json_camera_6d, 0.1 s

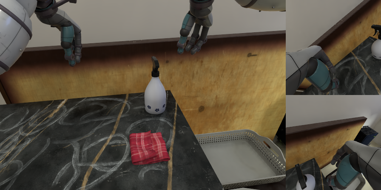R 157 -169 632, -26 77 59, 72 -26 65, 39, tips 22 28 153, 30 86 154, 6 88 154. L -242 -128 620, 3 90 43, -4 43 -90, 11, tips 22 -34 153, 24 -76 154, 8 -55 92. Camera 1228, -3 -86 -50
{"right": {"position": [0.157, -0.169, 0.632], "rotation": [-0.645, -0.591, 0.484, 0.719, -0.256, 0.647], "gripper": 0.039, "thumb": [0.022, 0.028, 0.153], "index": [0.030, 0.086, 0.154], "middle": [0.006, 0.088, 0.154]}, "left": {"position": [-0.242, -0.128, 0.620], "rotation": [0.999, -0.007, -0.046, -0.038, 0.431, -0.902], "gripper": 0.011, "thumb": [0.022, -0.034, 0.153], "index": [0.024, -0.076, 0.154], "middle": [0.008, -0.055, 0.092]}}

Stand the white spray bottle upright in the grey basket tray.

{"right": {"position": [0.136, -0.165, 0.633], "rotation": [-0.541, -0.681, 0.494, 0.806, -0.250, 0.537], "gripper": 0.038, "thumb": [0.022, 0.030, 0.153], "index": [0.030, 0.085, 0.154], "middle": [0.006, 0.087, 0.154]}, "left": {"position": [-0.249, -0.123, 0.619], "rotation": [0.998, 0.009, -0.067, -0.064, 0.413, -0.908], "gripper": 0.009, "thumb": [0.022, -0.038, 0.152], "index": [0.024, -0.074, 0.153], "middle": [0.008, -0.055, 0.092]}}
